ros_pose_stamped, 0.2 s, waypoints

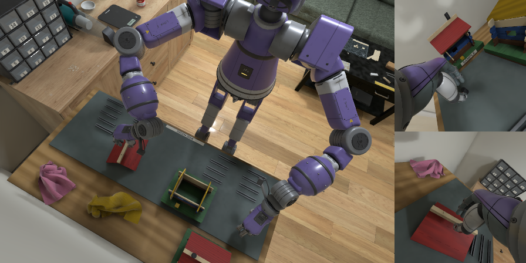R 481 -305 81, 2 -7 -100, 18 -98 7, 24, tips 15 27 124, 23 66 125, 6 66 125, -10 40 66. L 528 261 45, 7 -2 -100, -96 25 -8, 27, tips 15 -26 124, 24 -68 125, 7 -68 126, -10 -40 66. Base. Camera 739 54 970, -46 -13 -88, -45 89 11
right_pose: {position: {x: 0.4811, y: -0.3050, z: 0.0815}, orientation: {x: 0.995, y: 0.088, z: 0.005, w: 0.034}}
right_gripper: {position: 0.0237}
right_thumb: {thumb_x: 0.0150, thumb_y: 0.0274, thumb_z: 0.1244}
right_index: {index_x: 0.0234, index_y: 0.0660, index_z: 0.1254}
right_middle: {middle_x: 0.0065, middle_y: 0.0662, middle_z: 0.1253}
right_ring: {ring_x: -0.0097, ring_y: 0.0401, ring_z: 0.0659}
left_pose: {position: {x: 0.5280, y: 0.2615, z: 0.0454}, orientation: {x: -0.610, y: 0.792, z: -0.031, w: 0.021}}
left_gripper: {position: 0.0272}
left_thumb: {thumb_x: 0.0150, thumb_y: -0.0257, thumb_z: 0.1244}
left_index: {index_x: 0.0240, index_y: -0.0676, index_z: 0.1252}
left_middle: {middle_x: 0.0067, middle_y: -0.0682, middle_z: 0.1256}
left_ring: {ring_x: -0.0098, ring_y: -0.0402, ring_z: 0.0660}
base: {forward: 0.0000, left: 0.0000, turn_left: 0.000}

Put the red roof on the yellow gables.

right_pose: {position: {x: 0.4835, y: -0.3048, z: 0.0762}, orientation: {x: 0.995, y: 0.096, z: 0.006, w: 0.034}}
right_gripper: {position: 0.0236}
right_thumb: {thumb_x: 0.0150, thumb_y: 0.0275, thumb_z: 0.1244}
right_middle: {middle_x: 0.0065, middle_y: 0.0662, middle_z: 0.1252}
right_ring: {ring_x: -0.0097, ring_y: 0.0401, ring_z: 0.0660}
left_pose: {position: {x: 0.5281, y: 0.2617, z: 0.0456}, orientation: {x: -0.610, y: 0.791, z: -0.031, w: 0.021}}
left_thumb: {thumb_x: 0.0150, thumb_y: -0.0258, thumb_z: 0.1239}
left_index: {index_x: 0.0240, index_y: -0.0673, index_z: 0.1252}
left_middle: {middle_x: 0.0067, middle_y: -0.0683, middle_z: 0.1255}
left_ring: {ring_x: -0.0098, ring_y: -0.0400, ring_z: 0.0655}
